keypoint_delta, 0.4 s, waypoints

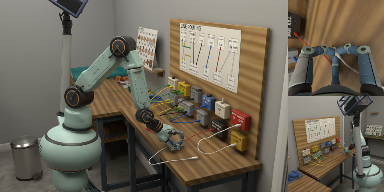R 166 705 1408, 70 70 10, -70 71 -10, 8, tips 0 -11 130, 12 4 131, -12 4 132. Base. Camera 714, -1 29 96, 100 2 0

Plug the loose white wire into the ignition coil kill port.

R488509499517473501533466504t500504497i490496493m512496492
